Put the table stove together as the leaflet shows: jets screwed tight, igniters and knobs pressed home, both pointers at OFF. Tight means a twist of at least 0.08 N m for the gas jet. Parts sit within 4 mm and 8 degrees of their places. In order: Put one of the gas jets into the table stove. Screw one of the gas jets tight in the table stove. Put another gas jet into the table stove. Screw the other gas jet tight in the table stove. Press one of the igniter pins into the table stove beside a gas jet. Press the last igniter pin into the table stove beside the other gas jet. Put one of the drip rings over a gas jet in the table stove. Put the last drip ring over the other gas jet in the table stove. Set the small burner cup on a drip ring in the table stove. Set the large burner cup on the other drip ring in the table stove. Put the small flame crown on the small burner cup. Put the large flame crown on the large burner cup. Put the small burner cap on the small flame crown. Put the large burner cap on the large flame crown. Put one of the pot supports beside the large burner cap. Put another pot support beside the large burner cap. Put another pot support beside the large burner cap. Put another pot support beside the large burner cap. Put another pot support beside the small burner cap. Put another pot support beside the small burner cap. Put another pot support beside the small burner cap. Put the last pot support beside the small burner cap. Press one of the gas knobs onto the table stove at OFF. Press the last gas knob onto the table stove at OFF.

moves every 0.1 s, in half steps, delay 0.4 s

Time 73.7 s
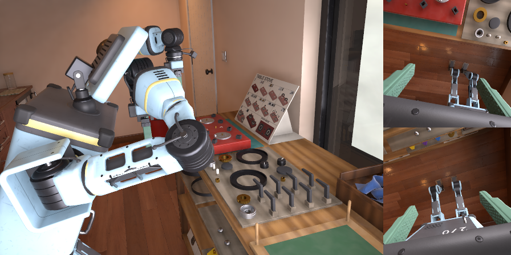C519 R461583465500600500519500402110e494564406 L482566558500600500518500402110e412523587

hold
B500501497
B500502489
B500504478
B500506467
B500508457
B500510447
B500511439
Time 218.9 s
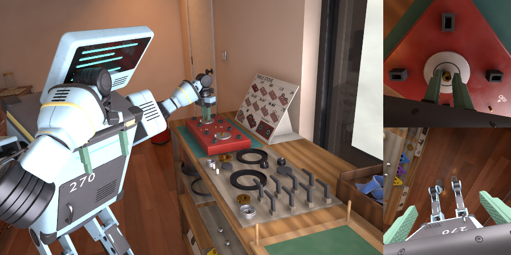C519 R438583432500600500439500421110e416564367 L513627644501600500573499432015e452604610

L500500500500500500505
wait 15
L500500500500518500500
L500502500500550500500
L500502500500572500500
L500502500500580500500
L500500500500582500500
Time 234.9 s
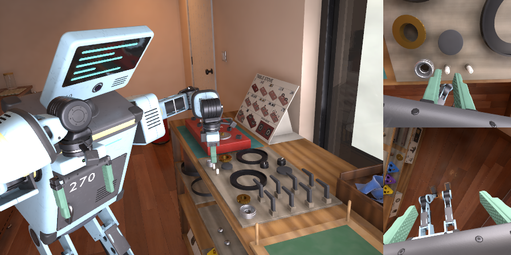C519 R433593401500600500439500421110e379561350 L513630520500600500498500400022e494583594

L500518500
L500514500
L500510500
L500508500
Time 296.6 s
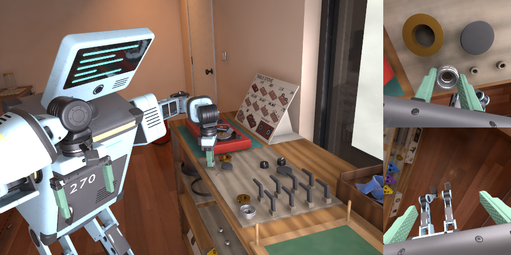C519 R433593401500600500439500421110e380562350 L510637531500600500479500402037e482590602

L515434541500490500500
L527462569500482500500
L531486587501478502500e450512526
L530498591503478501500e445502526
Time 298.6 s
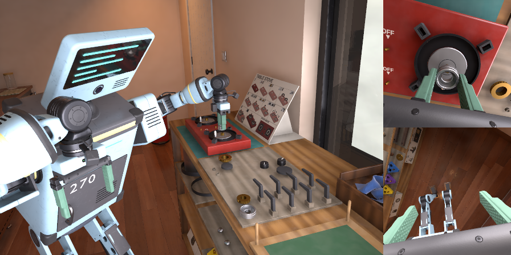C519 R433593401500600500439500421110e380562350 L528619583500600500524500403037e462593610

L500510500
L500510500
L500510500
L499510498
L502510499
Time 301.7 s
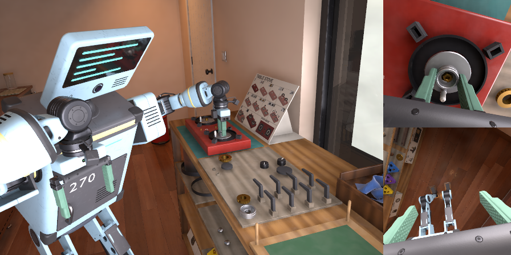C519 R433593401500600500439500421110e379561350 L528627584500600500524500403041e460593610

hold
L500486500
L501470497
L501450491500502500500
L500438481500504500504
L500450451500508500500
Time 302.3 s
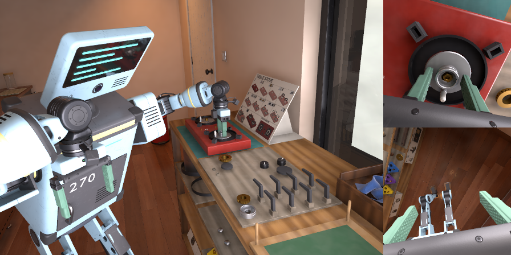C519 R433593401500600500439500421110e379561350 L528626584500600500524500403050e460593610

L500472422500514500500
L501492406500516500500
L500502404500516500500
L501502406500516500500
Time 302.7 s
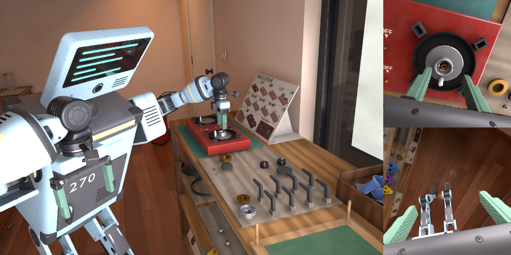C519 R433593401500600500439500421110e379561350 L528615578500600500521500402054e465592609

L501498406498518501504
L501500406498518501500
L501500408500518500500
L501500408500516500500
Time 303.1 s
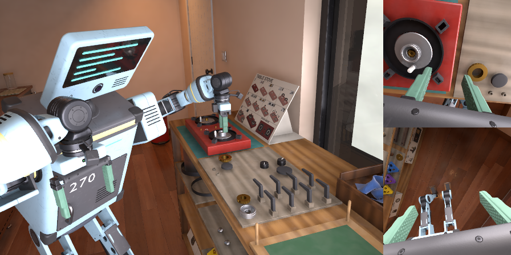C519 R433593401500600500439500421110e379561350 L528614558501600500509500400054e476589605

L501500406498516501500
L499502407498516501500
L499502409498518501500
L501504408500518500500
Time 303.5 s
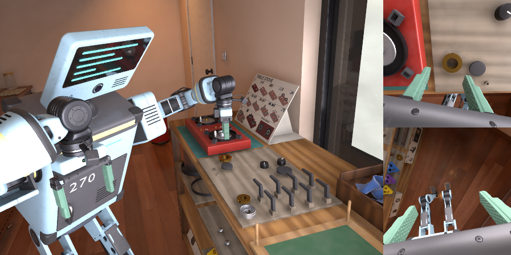C519 R433593401500600500439500421110e379561350 L529614538500600500496500400058e488585598

L505504407499516498505
L504504409499516498500
L503502412498518501500
L503504412498516501500
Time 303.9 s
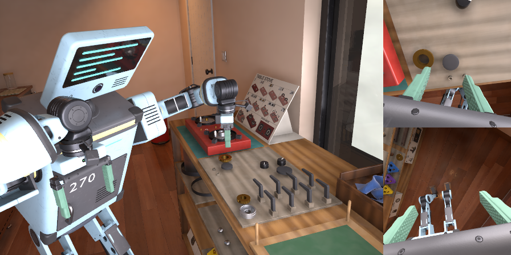C519 R433593401500600500439500421110e379561350 L529614518500600500483500401058e501580587

L504506409500516500500
L505506407500516500500
L507508406498516501500e532472418
L508508408497516499503
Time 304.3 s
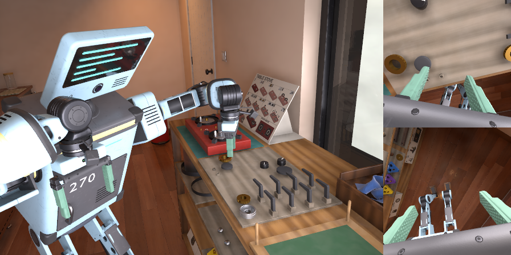C519 R433593401500600500439500421110e379561350 L529615499500600500471500404063e512574573

L506506409499516498500
L506506409500516500496
L506506409500516500500e516496414
L506508409499516498500
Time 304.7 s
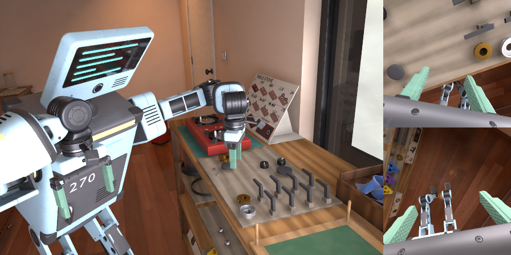C519 R433593401500600500439500421110e379561350 L531617479500600500460500408065e519569555

L504510409497516499500
L506522415497514499500
L507540430500512500500
L506550457
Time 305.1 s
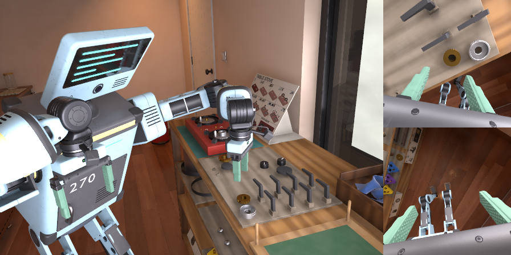C519 R433593401500600500439500421110e380562350 L532618459500600500449500414061e523567535

L502550482e503528484
L501540497
L500526500
L500512500
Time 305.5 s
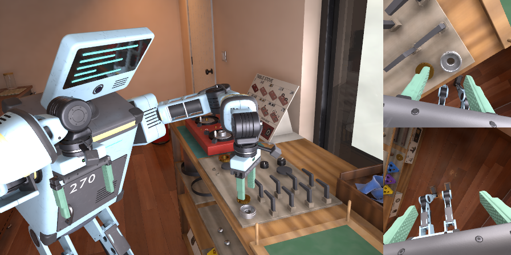C519 R433593400500600500439500421110e380562350 L533625444500600500442500418061e523569521

L500504500500502500500
hold
hold
L500508500
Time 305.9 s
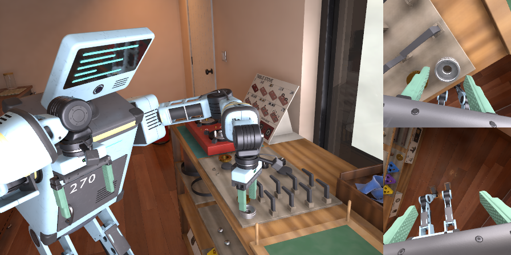C519 R433593401500600500439500421110e380562350 L533631444500600500442500418061e524572520

L500518500
L500524500
L500522500
L500520500
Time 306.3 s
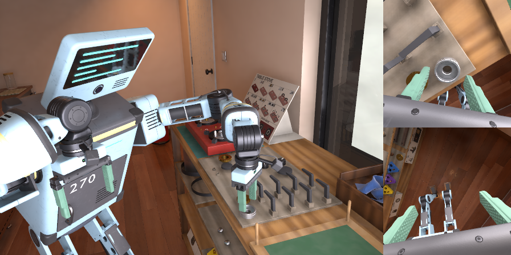C519 R433593401500600500439500421110e380562350 L533632444500600500442500419061e524572520

L500516500
L500512500
L500508500
hold
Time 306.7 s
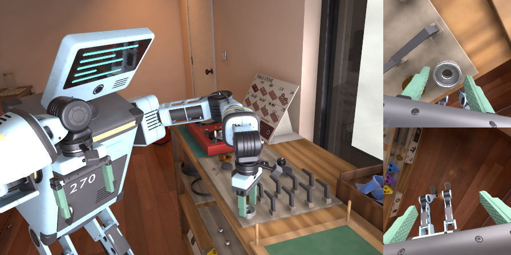C519 R433593401500600500439500421110e380562350 L533637444500600500442500419061e524574520

hold
L500500500
hold
L500500500500500500460
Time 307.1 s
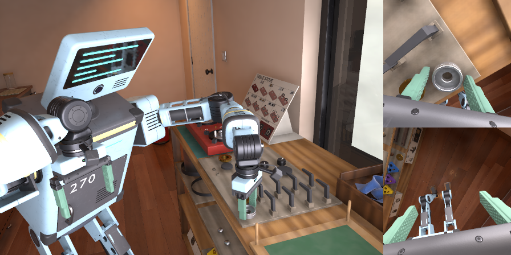C519 R433593401500600500439500421110e380562350 L533639444500600500442500419061e524575520

L500500500500500500460
L500500500500500500460
L500500500500500500490
L500500500500500500490
L500500500500500500490
hold
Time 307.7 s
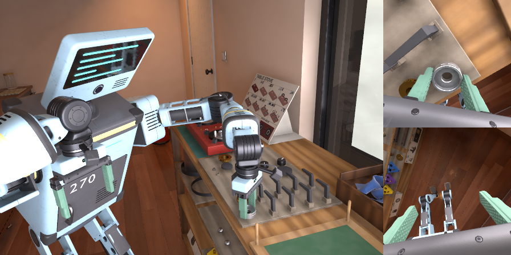C519 R433593401500600500439500421110e380562350 L533639444500600500442500419049e524575520

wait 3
L500488500
L498470501
L500446500e498482505
L501428502
L501416504
L501414510500498500500
L499426534500494500500
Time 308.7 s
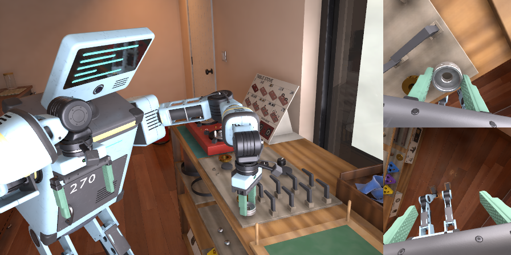C519 R433593401500600500439500421110e380562350 L533633444500600500442500419049e524573520

L496448561500492500500e499484558
L497472580500490500500
L499488587500488500500
L499498592501488502500
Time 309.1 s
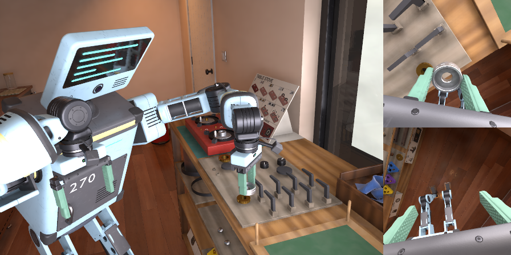C519 R433593400500600500439500421110e380562350 L533615447500600500443500418049e522564524

L497496592501488502500
L498496594500488500500e484518586
L498496594502488499500
L496498595503488501500
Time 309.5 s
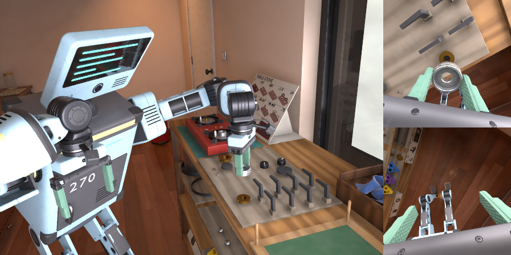C519 R433593401500600500439500421110e379561350 L533612466500600499450499413049e522564542

L494498598501488502500
L496498595500488500500
L496498595500488500500
L495500593501488502500
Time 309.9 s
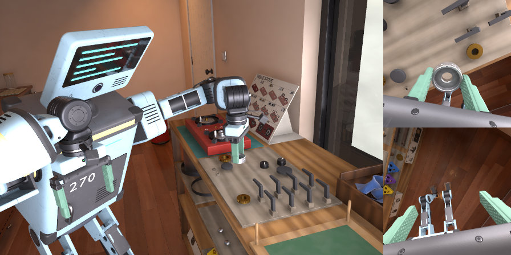C519 R433593401500600500439500421110e379561350 L532611486501600500458500409049e517568561

L495500593503488501500
L493498594502490499500
L493496594500490500500
L495496593500488500500
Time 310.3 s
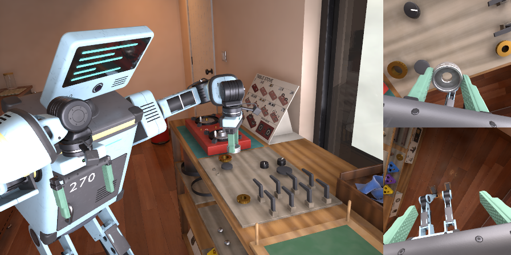C519 R433593401500600500439500421110e379561350 L531611506500600499467499406049e508573578

L496498591501488502500
L496498591503488501500
L497498592502488499500e445534541
L495500593500488500500e440522540
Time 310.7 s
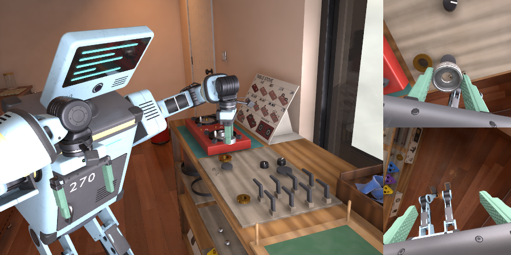C519 R433593401500600500439500421110e379561350 L530610527500600499475499403049e497581592

L493502594500488500500e435512538
L489502593502488499500e434504536
L486500592502488499500e431500533
Re500500500 L484500593503488501500e434498528
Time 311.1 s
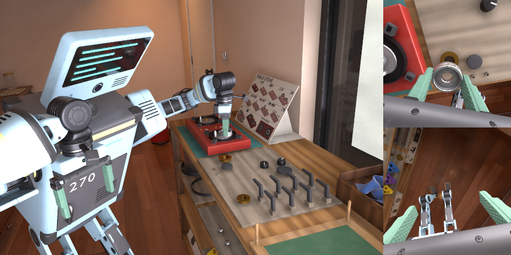C519 R433593401500600500439500421110e379561350 L529610546500600499483499401049e484588601

L486498592500490500500e436496523
L486500592500490500500
Re498498501 L487500589500488500500e446500515
L485502590502488499500
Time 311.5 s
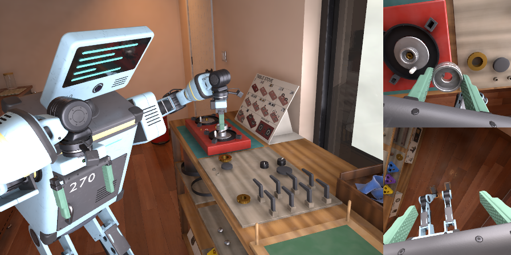C519 R433593401500600500439500421110e379561350 L526610567500600500492500400049e470589607

L482500591502490499500e448496510
L482498591500490500500
L484500591500488500500
L486502592500488500500
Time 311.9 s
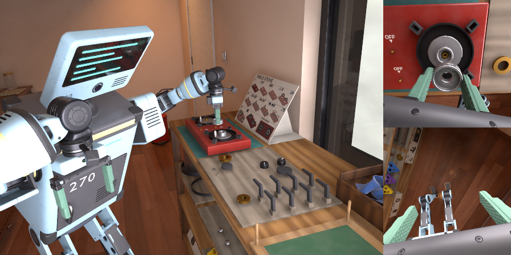C519 R433593401500600500439500421110e379561350 L523610586500600500500500400049e458589611

L487504594502488499500
L486502592502490499500
L485502588502490499500e486486503
L485502588502488499500
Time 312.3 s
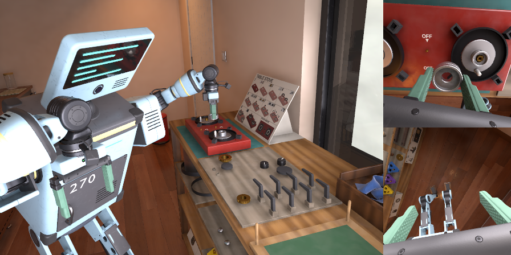C519 R433593401500600500439500421110e379561350 L519610606500600499508499400049e450589612

L485500588503488501500
L485502588501490502500
L487506583500490500500
L492522560
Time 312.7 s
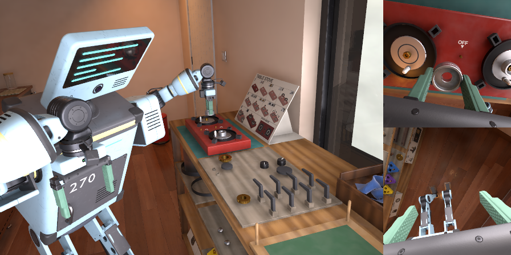C519 R433593401500600500439500421110e379560350 L516611626501600499516499401049e447587612

L498532535502496499500
L501532515
L501524502
L501512497
